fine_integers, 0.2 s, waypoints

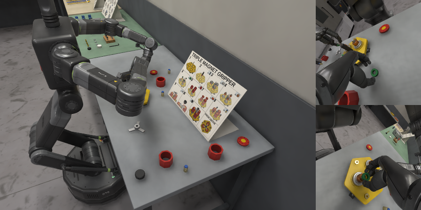R 278 -132 925, 0 0 -100, -26 97 0, 22, tips 14 24 124, 23 61 125, 6 61 125, -10 43 56, -22 42 51. L 417 67 860, 0 0 -100, 87 50 0, 46, tips 15 -17 124, 24 -77 126, 6 -77 126, -10 -40 66, -21 -39 59. Base. Camera 59 -1040 1597, 30 70 -65, 92 -40 0
27791,-13242,92530,4133,-31131,-10,2230,1446,2416,12445,2321,6143,12491,606,6150,12533,-1001,4257,5600,-2186,4175,5125,41703,6685,86050,15682,27212,-23,4594,1470,-1654,12413,2362,-7747,12578,636,-7749,12562,-955,-4040,6626,-2101,-3931,5914,0,0,0

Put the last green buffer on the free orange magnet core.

27805,-13221,92528,4148,-31134,-8,720,1525,4212,11958,2184,5263,12212,581,5255,12144,-1048,4210,5645,-2136,4127,5159,41716,6787,86050,15666,27216,-17,4598,1458,-1634,12417,2357,-7719,12572,632,-7720,12555,-957,-4045,6586,-2163,-3927,5850,-7,17,3
